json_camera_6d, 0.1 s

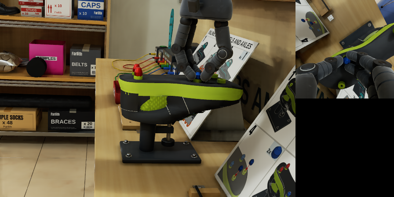R 114 -59 831, -6 96 26, -85 -19 49, 4, tips 0 -15 177, 15 13 177, -15 11 178. Base. Camera 359, 7 -96 -26
{"arm": {"position": [0.114, -0.059, 0.831], "rotation": [-0.517, 0.192, -0.834, -0.854, -0.186, 0.487], "gripper": 0.004, "thumb": [0.000, -0.015, 0.177], "index": [0.015, 0.013, 0.177], "middle": [-0.015, 0.011, 0.178]}, "base": [0.000, 0.000, 0.000]}

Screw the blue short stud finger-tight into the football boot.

{"arm": {"position": [0.110, -0.059, 0.830], "rotation": [-0.801, 0.099, -0.591, -0.595, -0.247, 0.765], "gripper": 0.000, "thumb": [0.000, -0.007, 0.174], "index": [0.015, 0.008, 0.176], "middle": [-0.015, 0.006, 0.176]}, "base": [0.000, 0.000, 0.000]}
